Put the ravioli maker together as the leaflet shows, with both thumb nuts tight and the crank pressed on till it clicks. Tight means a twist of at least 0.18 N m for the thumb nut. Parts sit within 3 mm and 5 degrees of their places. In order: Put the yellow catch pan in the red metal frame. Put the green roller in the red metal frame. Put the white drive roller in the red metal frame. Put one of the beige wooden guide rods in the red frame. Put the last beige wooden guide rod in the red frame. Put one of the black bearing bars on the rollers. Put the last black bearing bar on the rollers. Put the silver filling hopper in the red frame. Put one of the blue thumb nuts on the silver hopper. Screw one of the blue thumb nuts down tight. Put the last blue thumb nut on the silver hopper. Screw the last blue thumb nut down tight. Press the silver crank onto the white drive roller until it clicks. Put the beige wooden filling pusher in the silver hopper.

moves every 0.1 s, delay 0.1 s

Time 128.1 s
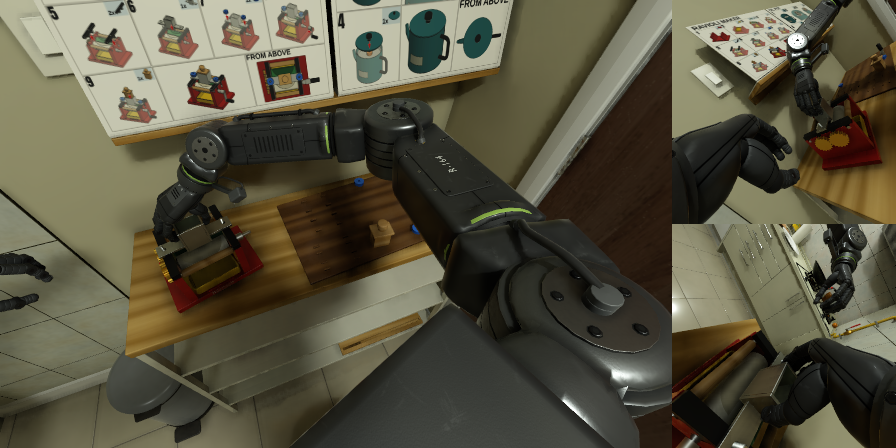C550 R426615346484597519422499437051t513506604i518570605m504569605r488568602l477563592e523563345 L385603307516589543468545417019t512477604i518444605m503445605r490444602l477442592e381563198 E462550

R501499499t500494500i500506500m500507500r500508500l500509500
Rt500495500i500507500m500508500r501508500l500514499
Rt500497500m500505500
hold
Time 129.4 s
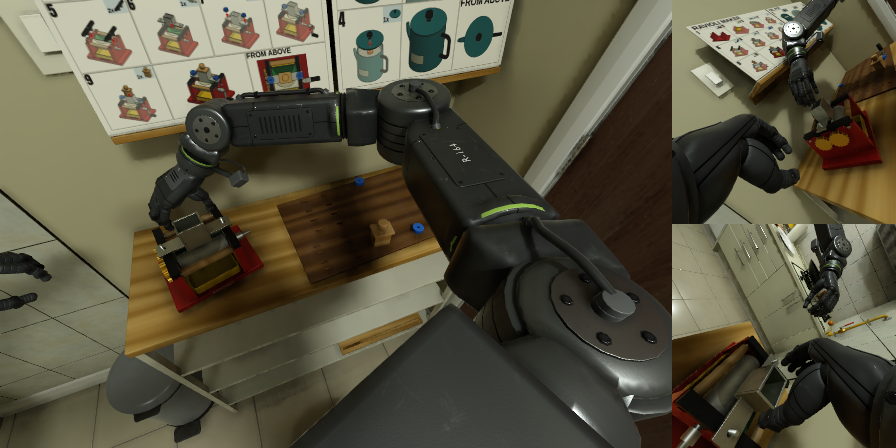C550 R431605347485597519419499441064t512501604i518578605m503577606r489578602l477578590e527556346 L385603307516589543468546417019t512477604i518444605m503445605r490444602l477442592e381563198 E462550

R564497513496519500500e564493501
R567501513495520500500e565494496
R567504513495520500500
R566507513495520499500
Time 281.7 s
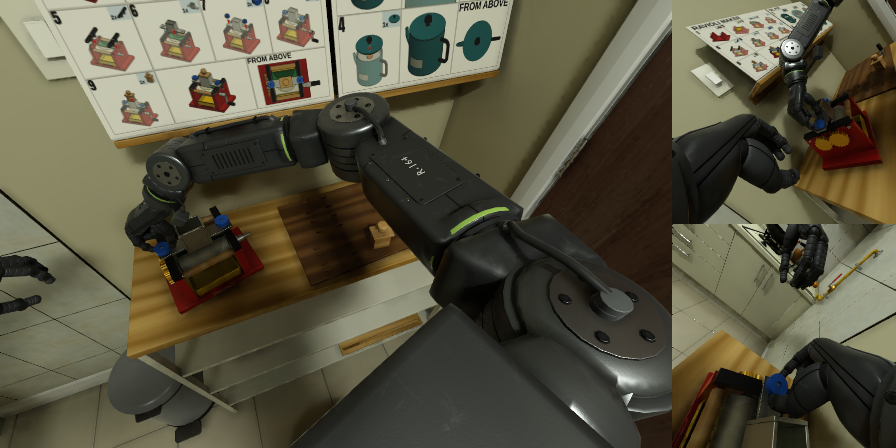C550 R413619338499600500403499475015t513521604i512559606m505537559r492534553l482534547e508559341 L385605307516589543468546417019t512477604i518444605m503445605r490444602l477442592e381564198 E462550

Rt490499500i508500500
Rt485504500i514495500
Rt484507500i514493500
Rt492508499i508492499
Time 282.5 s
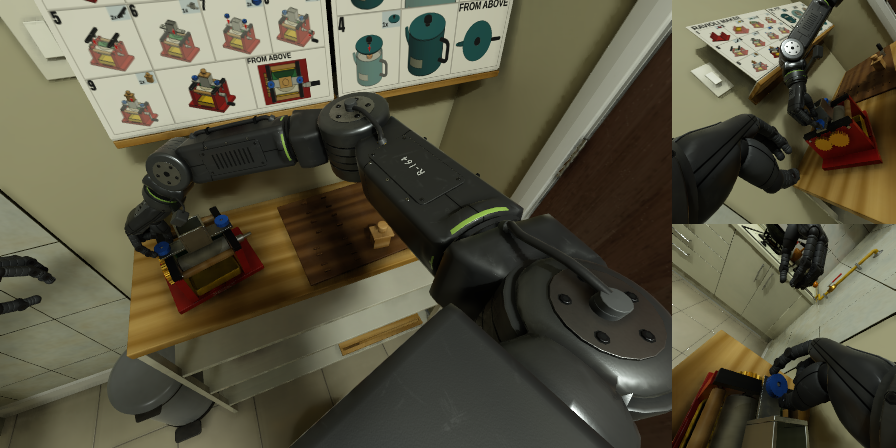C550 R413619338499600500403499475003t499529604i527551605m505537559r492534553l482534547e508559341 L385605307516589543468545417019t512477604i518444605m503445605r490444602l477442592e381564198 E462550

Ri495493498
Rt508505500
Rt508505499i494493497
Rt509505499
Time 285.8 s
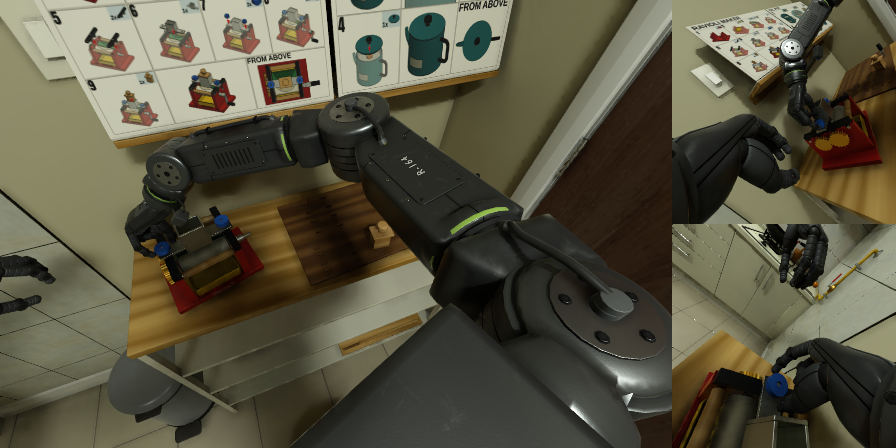C550 R413619338499600500403499475011t499523604i527556605m505537559r492534553l482534547e508559341 L385605307516589543468545417019t512477604i518444605m503445605r490444602l477442592e381564198 E462550

hold
Rt501504500i500496500
Rt505507500i495493499
Rt509510499i493490497
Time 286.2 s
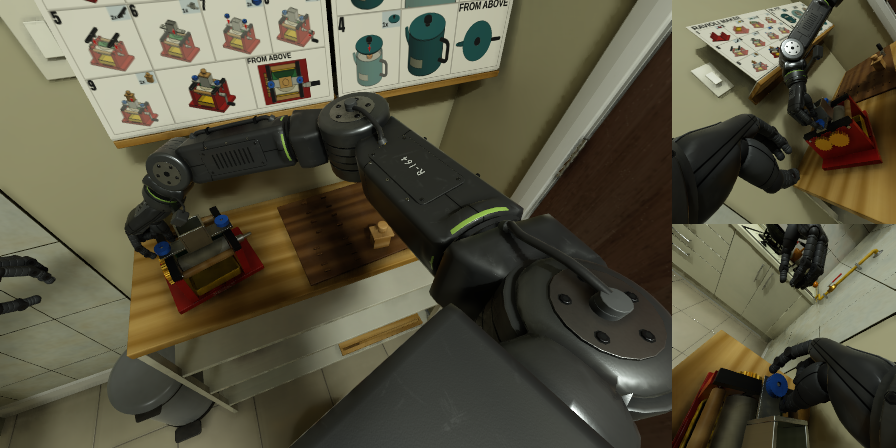C550 R413619338499600500403499475008t496525604i529554605m505537559r492534553l482534547e508559341 L385605307516589543468545417019t512477604i518444605m503445605r490444602l477442592e381564198 E462550

Rt510507500
Rt508505500i495492498
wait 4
Rt508505499
hold
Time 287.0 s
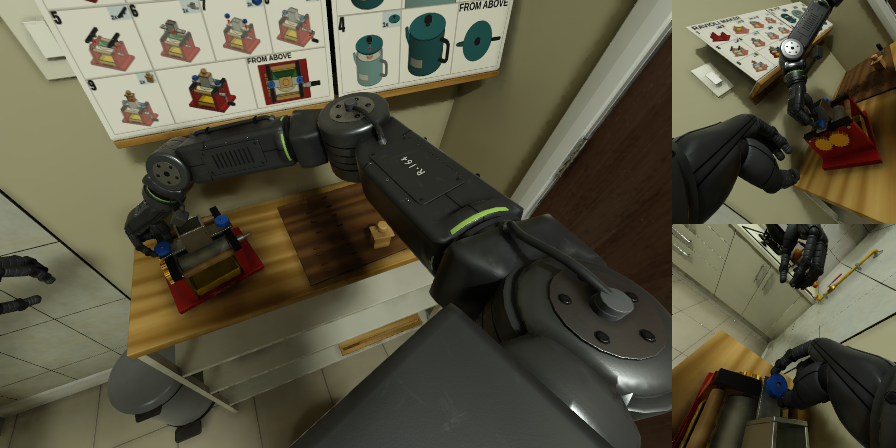C550 R413619338499600500403499475004t500528604i526552606m505537559r492534553l482534547e508559341 L385605307516589543468546417019t512477604i518444605m503445605r490444602l477442592e381564198 E462550

hold
Rt506507499i495491497
Rt503504500i498495498
Rt498498500i501501499
Rt497495501i503503500
Rt500494501i500504500
Rt506492500i495506500
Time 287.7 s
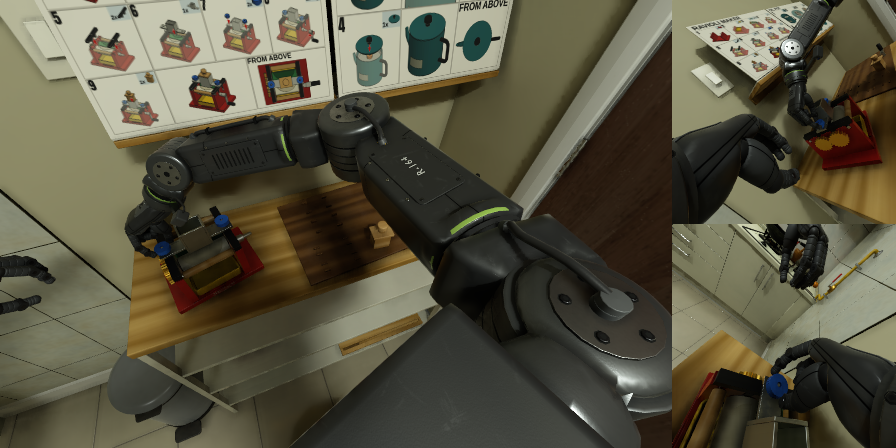C550 R413619338499600500403499475007t498526604i527554605m505537559r492534553l482534547e508559341 L385605307516589543468546417019t512477604i518444605m503445605r490444602l477442592e381564198 E462550

Rt511493500i489506500
Rt513495500i488505500
Rt499501500i501499500
Rt502499500i497500500m500499503r500500501l500499501
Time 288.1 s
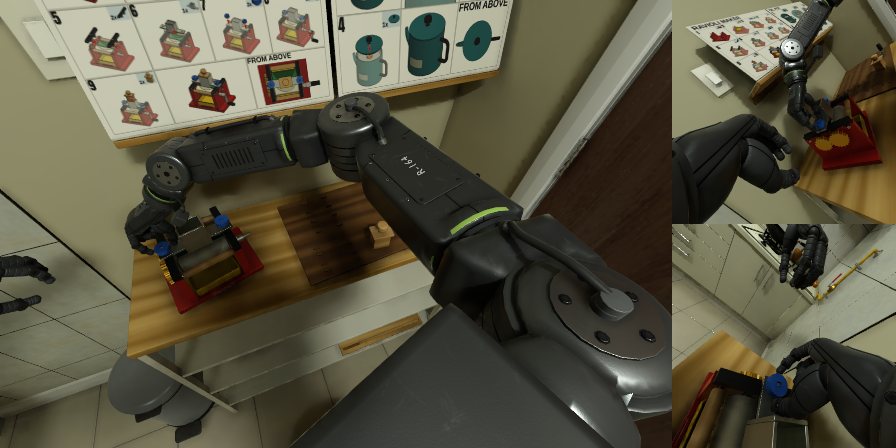C550 R413619338499600500403499475018t508518604i517561606m505537559r492534553l482534547e508559341 L385605307516589543468545417019t512477604i518444605m503445605r490444602l477442592e381564198 E462550

Rt504499500i497501500m500499504r500499502l501499503
Rt506504500i494502500
R501499499t503506500i497496500
R500499498
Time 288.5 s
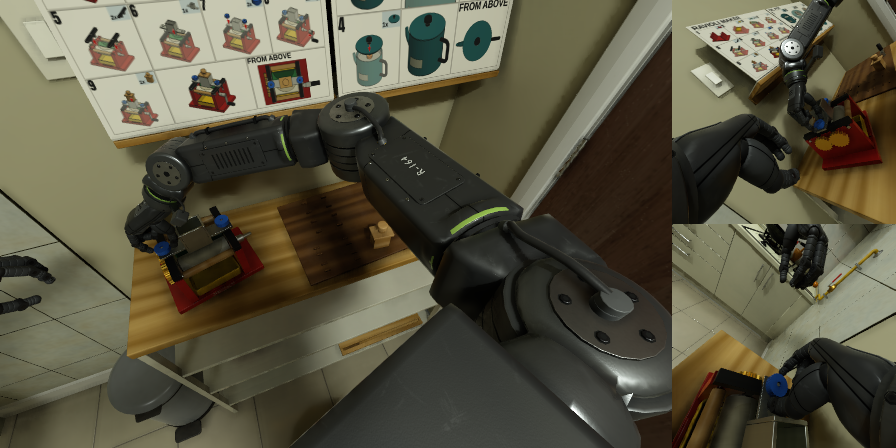C550 R413619338499600500403499475018t512519605i514562606m505536562r492533555l482533550e508559341 L385605307516589543468545417019t512477604i518444605m503445605r490444602l477442592e381564198 E462550

R500499498500501500500t501500500i500494500
Ri500494500
Rt501503499i500496499
Rt502521494i502483494m500500498r500501499l500500499
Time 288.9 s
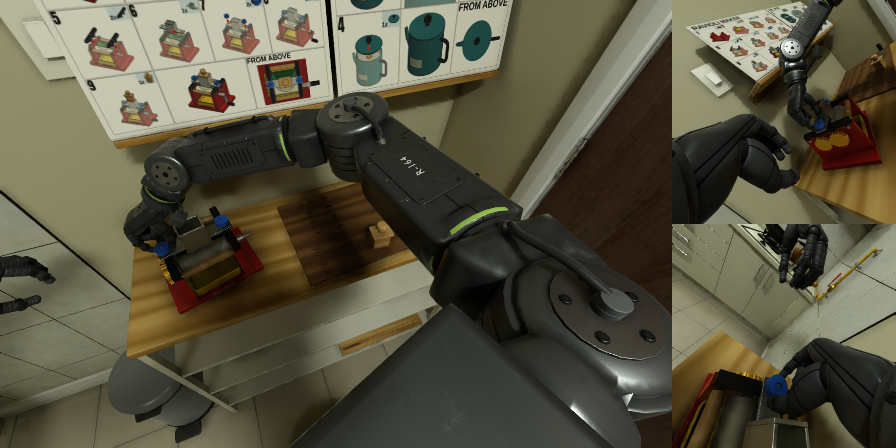C550 R413619338499600500403499476014t512519605i513556606m505536562r492533555l482533550e508559340 L385605307516589542468545417019t512477604i518444605m503445605r490444602l477442592e381564198 E462550

R502499499500503500500t504535486i505471486m500500497r500500498l500500498e498496500
R502499499500508500500t506542479i508465480r500500497e499491500
R502499499500512500500i507465480m500500497l501500498e499487500
R501499499500514500500m500500497r500500498l501500498
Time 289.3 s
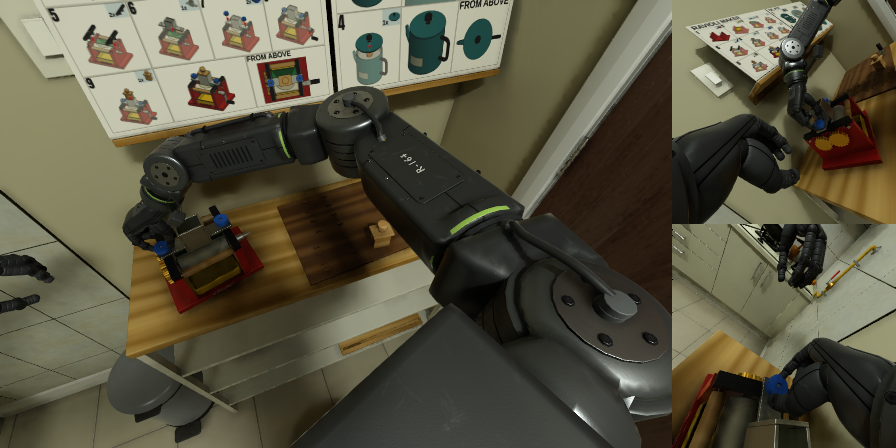C550 R413619338500600500402500481011t512522604i513555605m505536560r492534553l482533548e508555340 L385604307516589542468545417019t512477604i518444605m503445605r490444602l477442592e381563198 E462550

R501499499500514500500i507464479r500500498
R501499499500515500500i507464479m500500497r500500498l500500498
R501499499500515500500
R501499499500515501500m500500498r500500498l500500498
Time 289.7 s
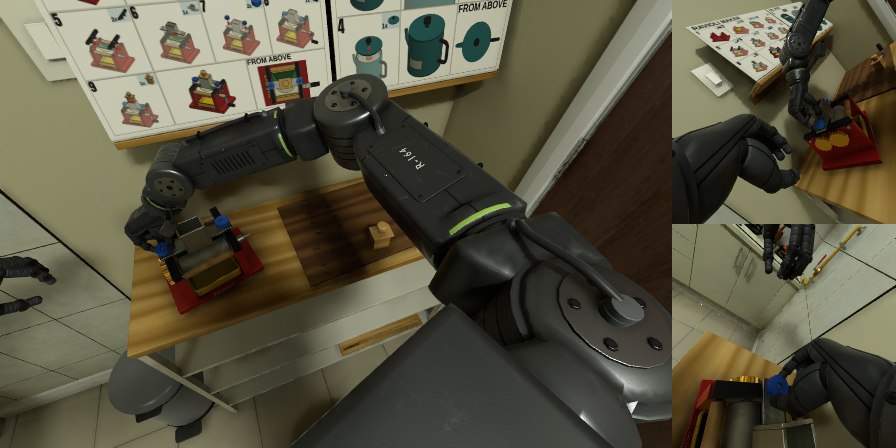C550 R413620338500600500400500495010t509523604i514555605m505536557r492533551l483533546e507553341 L385605307516589543468545417019t512477604i518444605m503445605r490444602l477442592e381564198 E462550

R501499500500515501500t511539479m500500498r500501498
R501499500500515500500e494489496
R501499500500515500500e493488495
R501499500500515500500t513539479m500501499r500501499l500501499
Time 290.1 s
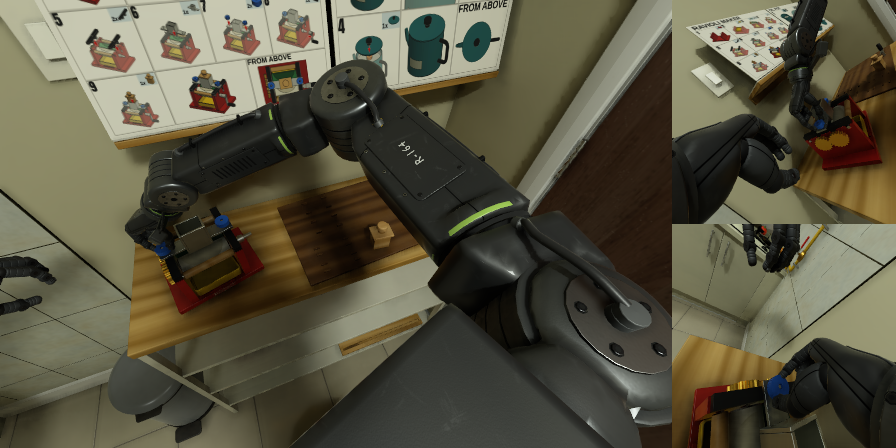C550 R413619338499600500401499515010t506523604i514554605m505537554r492534549l482533545e506547340 L385604307516589543468545417019t512477604i518444605m503445605r490444602l477442592e381564198 E462550

R501499501500515500500
R501499501500515500500t515539479i506465480
R501499500500515500500
R501499500500515500500t516539479r499501499l500501499
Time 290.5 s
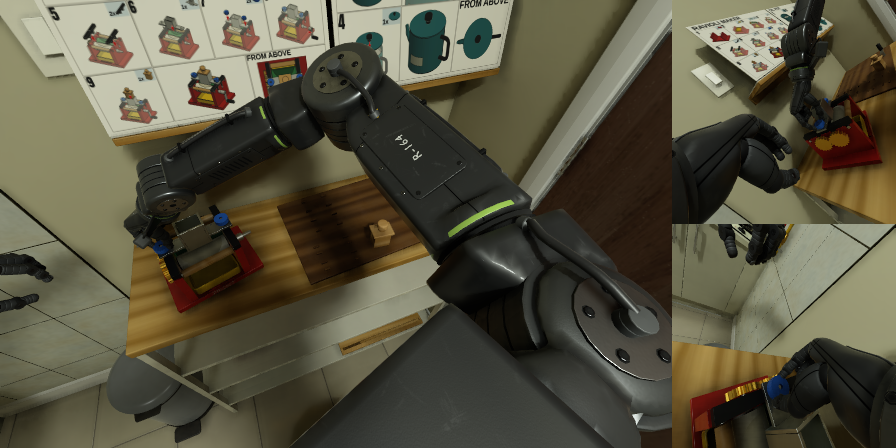C550 R413618338499600500405499532010t506523604i514554605m505537553r492535548l482534544e504545339 L385603307516589543468546417019t512477604i518444605m503445605r490444602l477442592e381563198 E462550

R502499500500515500500
R502499500500515500500
R502499500500515500500t517540478
R502499500500515500500
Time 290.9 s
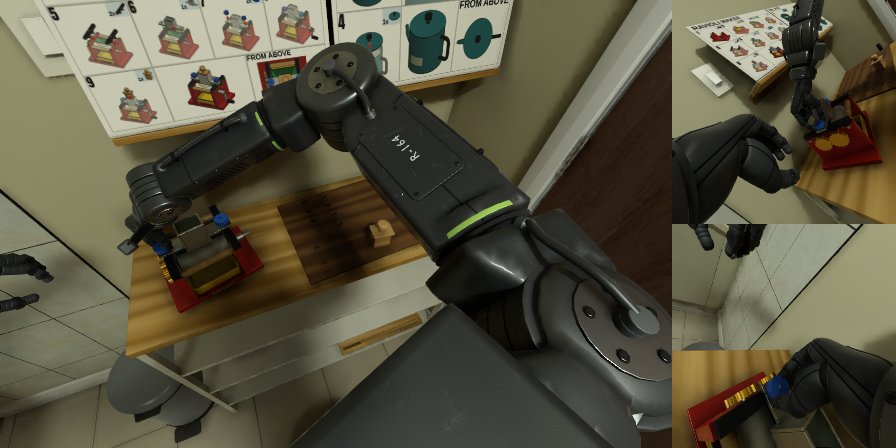C550 R413618338499600500411499546010t506523604i514554605m505538553r491536547l482535543e503545338 L385603307516589543468545417019t512477604i518444605m503445605r490444602l477442592e381563198 E462550

R501499500500512500500
hold
Rt517540478i506465480
hold
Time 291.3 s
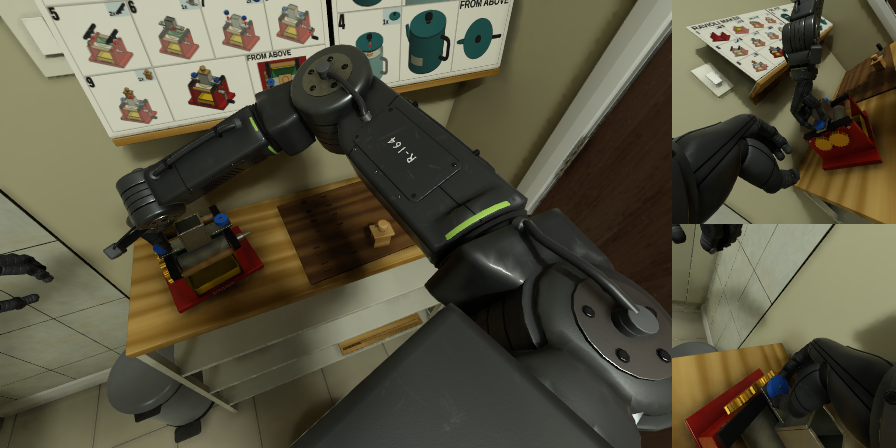C550 R413618338499600500418499557010t507523604i514554605m505538553r491536547l482535543e502545337 L385603307516589543468545417019t512477604i518444605m503445605r490444602l477442592e381563198 E462550

Rt518540477
hold
R502499500500502500500
R502499499500506500500
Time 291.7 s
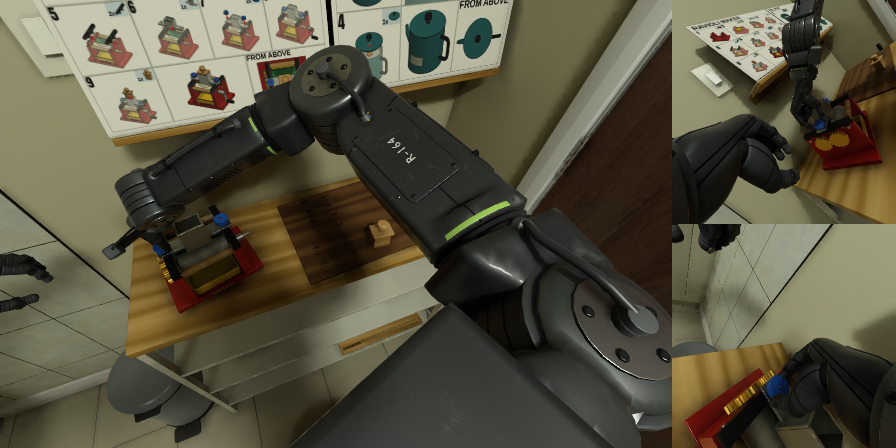C550 R413618338499600500418499558010t508523604i514554605m505538553r491536547l482535543e502545337 L385603307516589543468545417019t512477604i518444605m503445605r490444602l477442592e381563198 E462550

R501499499500509500500
R501499499500512500500
R501499499500513500500t517540477i507466481e495509498
R501499499500513500500
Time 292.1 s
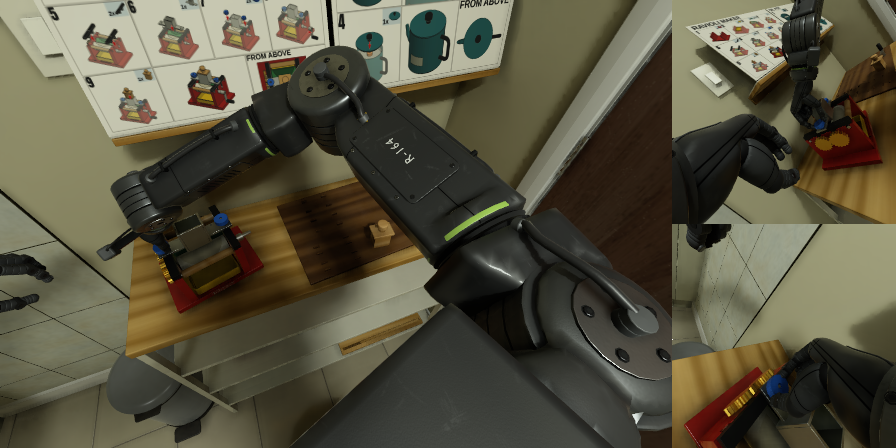C550 R413618338499600500424500565010t509523604i514555605m505538553r491536547l482535543e500546336 L385603307516589542468545417019t512477604i518444605m503445605r490444602l477442592e381563198 E462550

R501499499500513500500
R501499499500513500500
R502499499500512500500
R502499499500509500500
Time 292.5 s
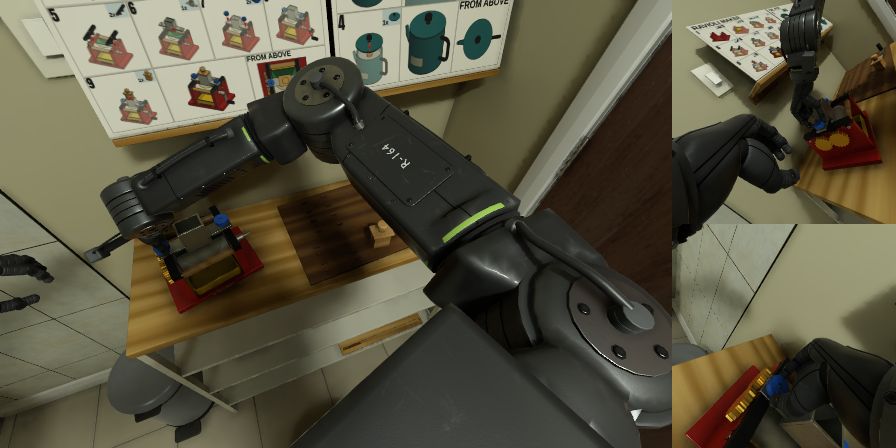C550 R413619338499600500433500574011t510523604i513555605m505537553r491536547l482535543e499548336 L385604307516589543468545417019t512477604i518444605m503445605r490444602l477442592e381563198 E462550

hold
hold
hold
Rt512528488i504476490
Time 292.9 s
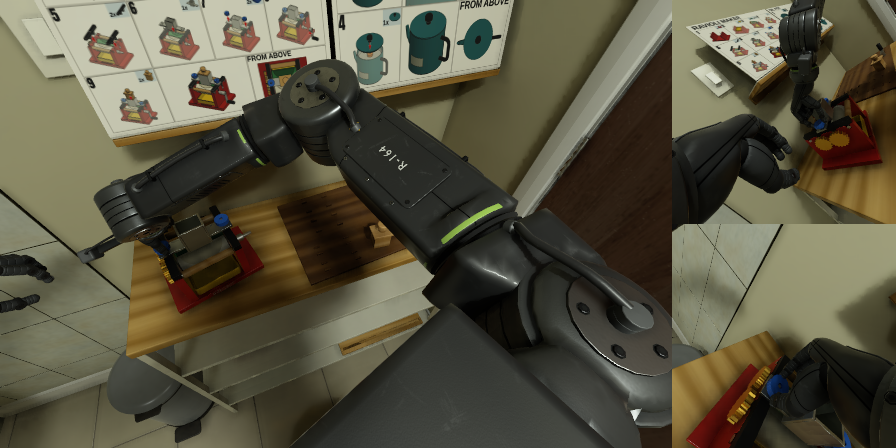C550 R413619338499600500438500579011t510523604i515555605m505537553r491536547l482535543e498548335 L385604307516589543468545417019t512477604i518444605m503445605r490444602l477442592e381563198 E462550

Rt503507499i500494499
Rt500499500i499501500
R501499499t500498500i498501500
Rt501498500i499501500
Rt501498500i500501500
Rt502492500i500506500m500499502r500500501l500500501
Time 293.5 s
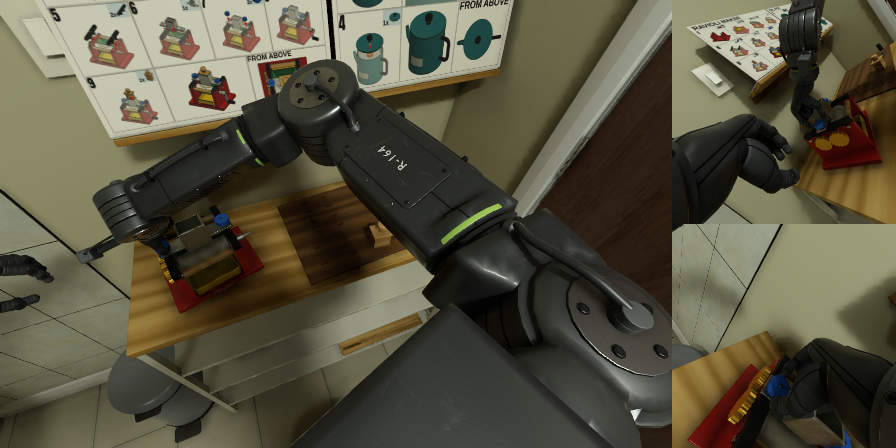C550 R413619338499600500439500579015t509520604i513558606m505537553r491536547l482535543e498548335 L385604307516589543468546417019t512477604i518444605m503445605r490444602l477442592e381563198 E462550

Rt502490500i500512499m500500505r500497503l501498502
Rt502493500i500510500m500499506r500498505l500498505
Rt502497500i500504500m500500506r500499503l500499503
Ri500498500m500500504r500500502l500500502
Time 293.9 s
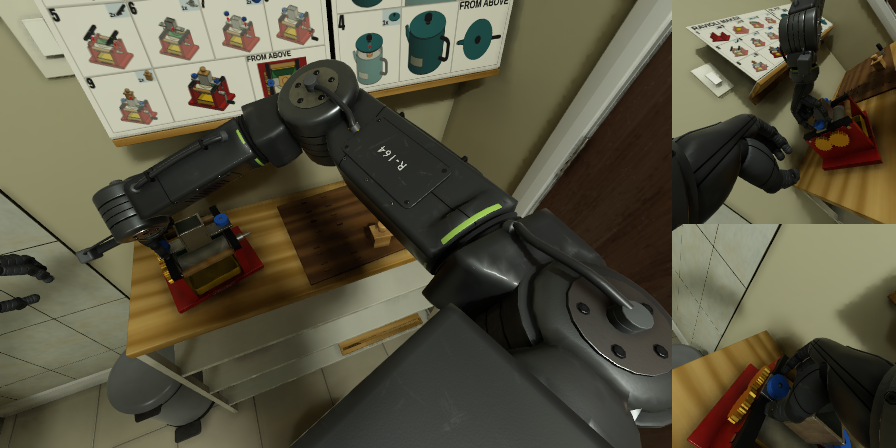C550 R413619338499600500439500579028t511512604i513568605m505537557r491533550l482533545e498548335 L385604307516589543468545417019t512477604i518444605m503445605r490444602l477442592e381563198 E462550

Rt501500500m500500503r500500502l500500501
hold
Rr500500502l500500501
R502495499r500500502l501500501
R503482499r500500502l501500502
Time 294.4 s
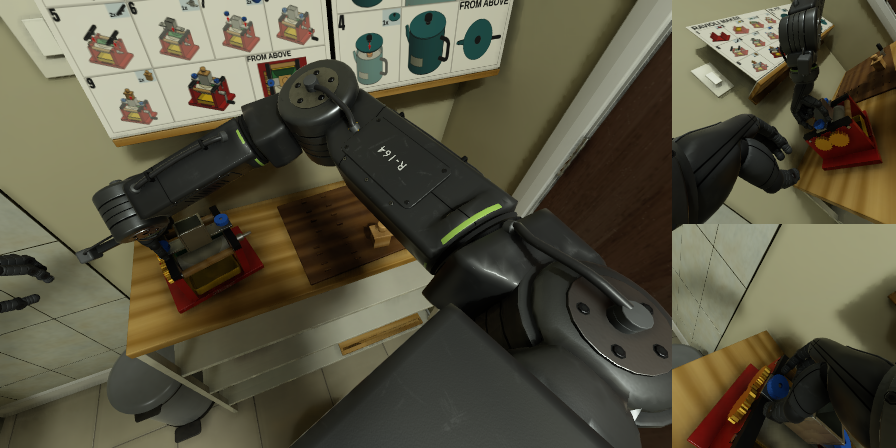C550 R413619338499600500439500579027t512511604i513566605m505536562r491533554l482533548e498548335 L385604307516589543468545417019t512477604i518444605m503445605r490444602l477442592e381563198 E462550

R507469500
R519463503e518476507
R534465508500501500500
R549473511500502500500
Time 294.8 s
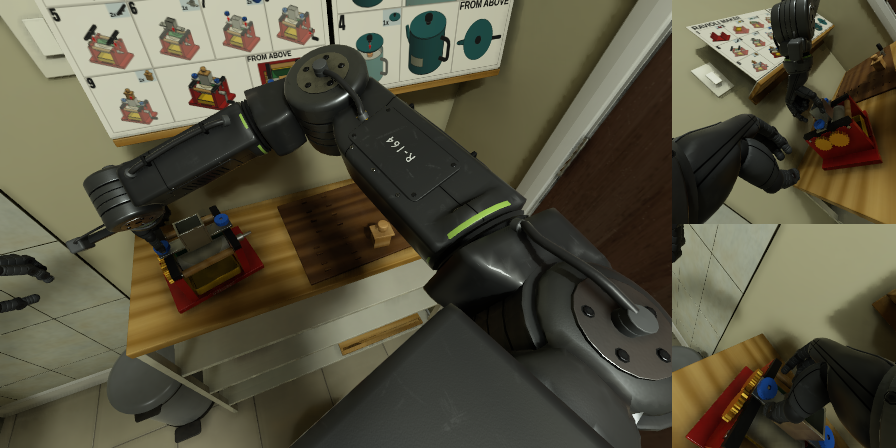C550 R415611338499600500439500579027t512511604i513566605m505536562r491533555l482533550e501543337 L385604307516589543468546417019t512477604i518444605m503445605r490444602l477442592e381563198 E462550

R559482514500503500500
R564489516500503499500e556488517
R566495517500503499500e559492514
R567499517499503499500e561495510
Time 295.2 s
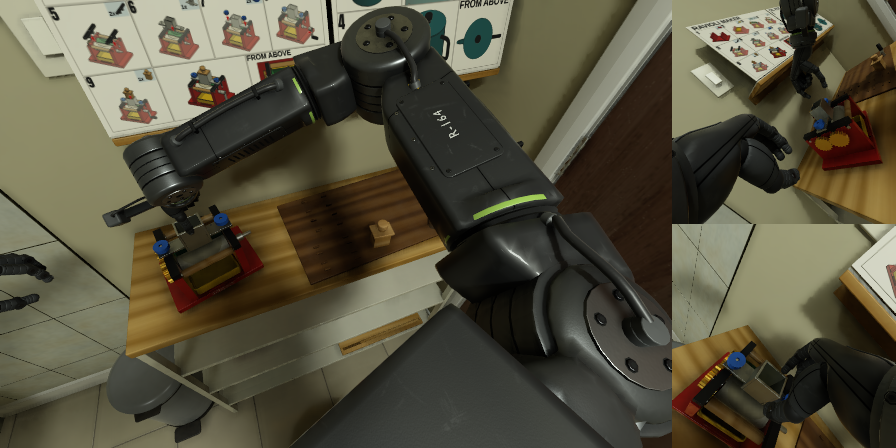C550 R435603343499600501442499581027t512511604i513566605m505536562r491534555l482533550e523536344 L385604307516589543468546417019t512477604i518444605m503445605r490444602l477442592e381563198 E462550

R568503516499503499500
R569505516499503499500
R570507516500503499500
R569509517500503499500e568511494
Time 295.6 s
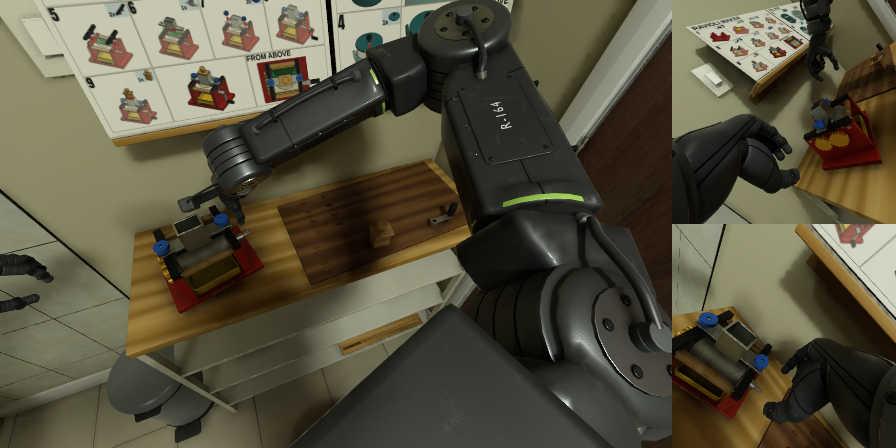C550 R458604349499600500444499583027t512511604i513566605m505536562r491534555l482533550e546537345 L385604307516589543468546417019t512477604i518444605m503445605r490444602l477442592e381563198 E462550

R568510517500503499500e567513489
R566511517499503499500e567518484
R565511517499503499500e568526478
R565512518500503499500e565528473
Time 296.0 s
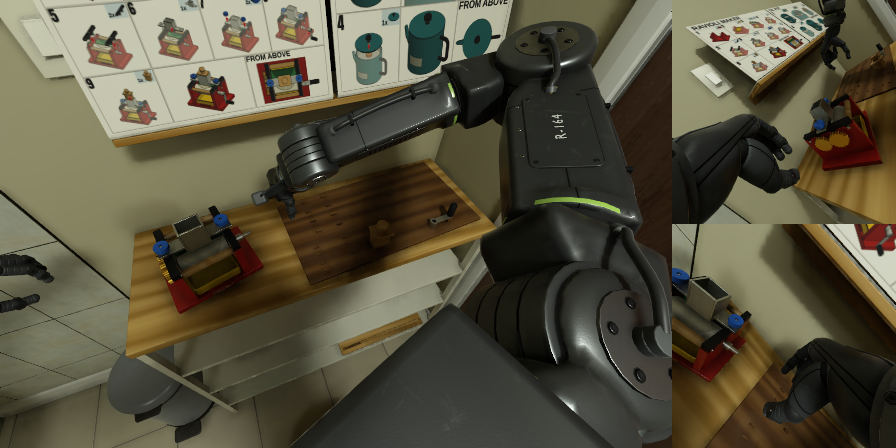C550 R477607355499600501447499585027t512511604i513566605m505536562r491534555l482533550e563541342 L385604307516589543468545417019t512477604i518444605m503445605r490444602l477442592e381564198 E462550

R565512517500503499500
R565513516500503499500
R565515514500503499500
R566515514500503500500
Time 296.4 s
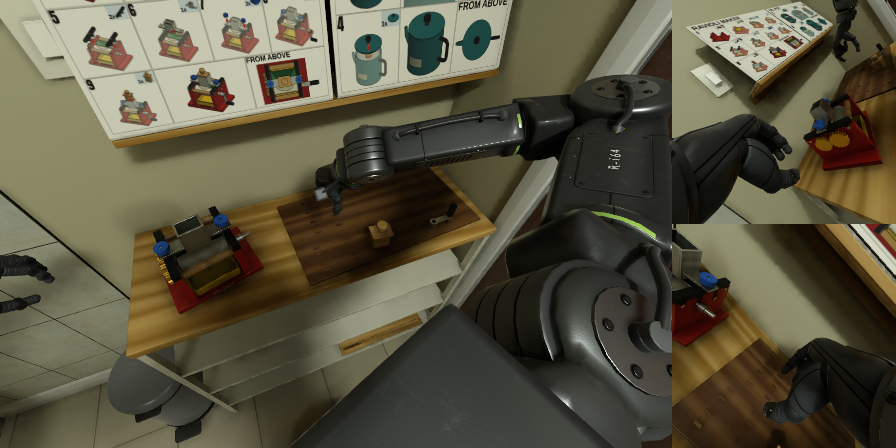C550 R499611361499600500450500586027t512511604i513566605m505536562r491534555l482533550e585551332 L384604307516589542468545417019t512477604i518444605m503445605r490444602l477442592e380564198 E462550

R567515515500503500500
R567516515500503500500
R567516515501503499500
R566517514501503499500e525513457
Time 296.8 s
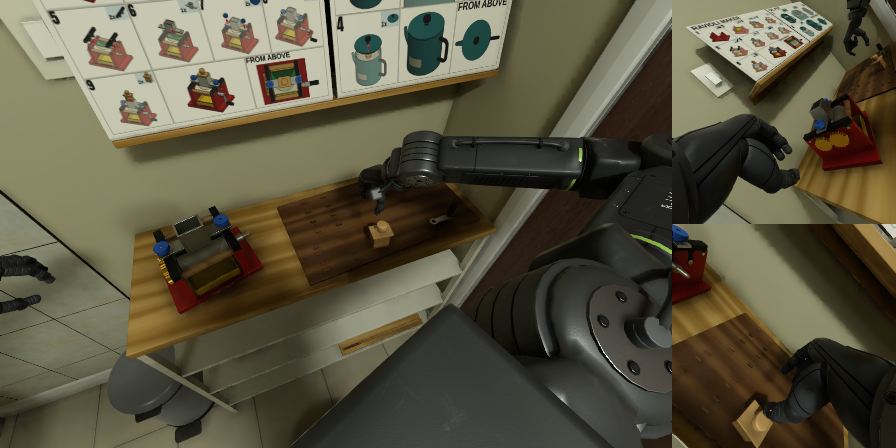C550 R521617367499600500452500588027t512511604i513566605m505536562r491534555l482533550e601558316 L384604307516589542468545417019t512477604i518444605m503445605r490444602l477442592e380564198 E462550

R565517514500503499500e520511461
R564517515500503500500
R561518515500503500500
R558520514500503499500
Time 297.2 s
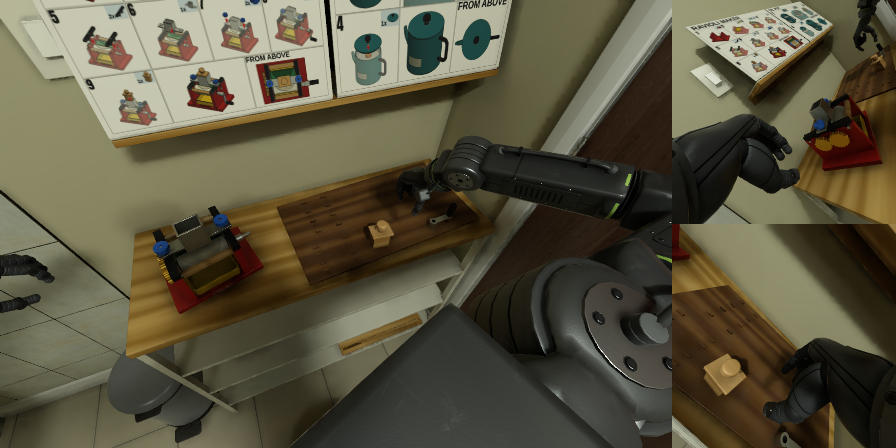C550 R543623372499600500455500589027t512511604i513566605m505536562r491534555l482533550e609562302 L384604307516589542468545417019t512477604i518444605m503445605r490444602l477442592e380564198 E462550

R550520512501503499500e504501489
R536519509e502502495
R522517505
R511512502
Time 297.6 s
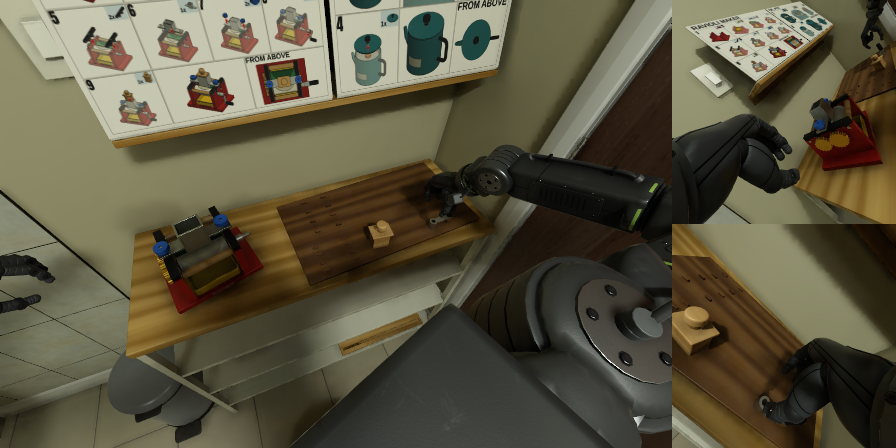C550 R561629377500600500458500591027t512511604i513566605m505536562r491534555l482533550e610562297 L384604307516589542468545417019t512477604i518444605m503445605r490444602l477442592e380564198 E462550

R505506501
R502502500
hold
hold
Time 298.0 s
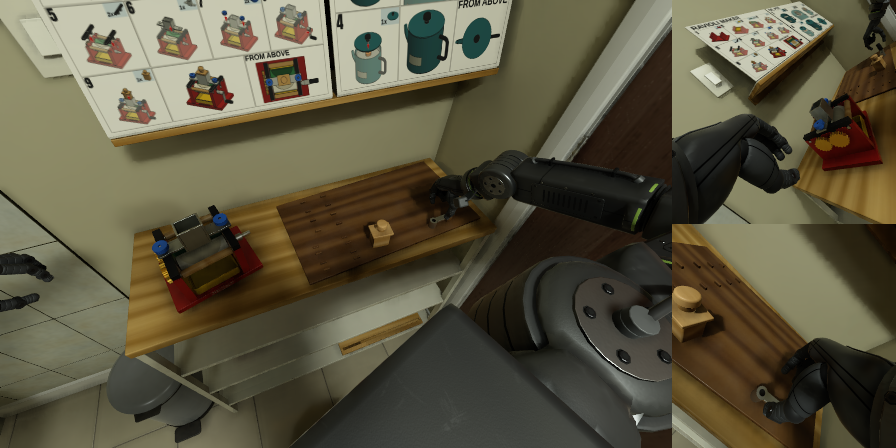C550 R564632378500600500458500591027t512511604i513566605m505536562r491534555l482533550e610561297 L384603307516589542468545417019t512477604i518444605m503445605r490444602l477442592e380563198 E462550

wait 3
R499499499
R498499498
hold
hold
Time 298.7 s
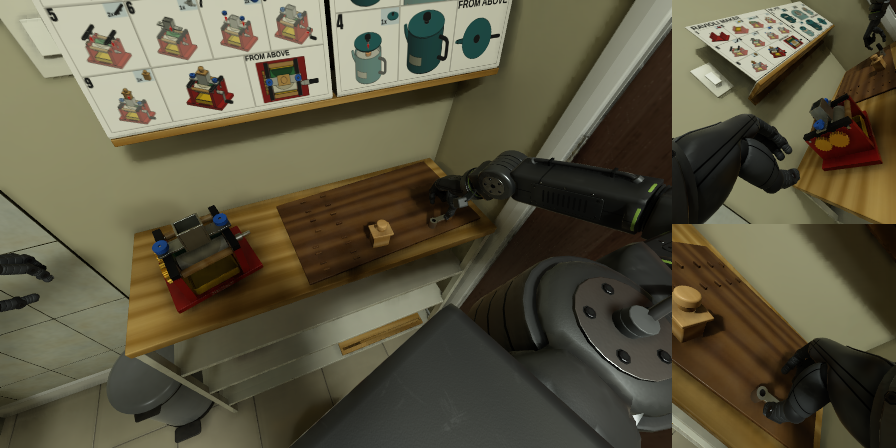C550 R563632378500600500458500591027t512511604i513566605m505536562r491534555l482533550e610561297 L384603307516589542468545417019t512477604i518444605m503445605r490444602l477442592e380563198 E462550

hold
R501509501t500501500i500499500
R501520502499501500500
R500527502t501511499i501489499m500500499r500500499
R500527501t500502500i500498500m500500501r500500501e493495517
